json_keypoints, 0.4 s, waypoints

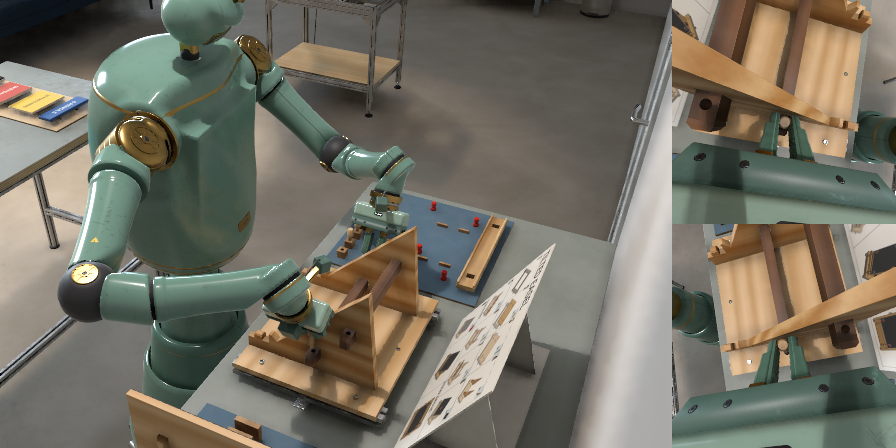R 423 -303 152, 6 50 -87, 99 -11 0, 14. L 455 -28 120, -6 -50 -86, -99 11 0, 14. Base. Camera 753 -1193 1037, -25 79 -56, 95 32 2
{"right": {"points": [416.3, -362.0, 256.1, 406.0, -300.6, 152.0, 440.3, -304.4, 152.1]}, "left": {"points": [462.2, 32.2, 223.4, 438.1, -25.8, 119.7, 472.4, -29.7, 119.6]}, "base": [0.0, 0.0, 0.000]}

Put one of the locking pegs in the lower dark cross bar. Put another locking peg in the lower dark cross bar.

{"right": {"points": [417.4, -362.7, 255.9, 413.5, -301.8, 152.0, 433.7, -304.1, 151.9]}, "left": {"points": [460.2, 33.2, 213.3, 444.8, -26.1, 109.7, 464.8, -28.4, 109.9]}, "base": [0.0, 0.2, 0.000]}
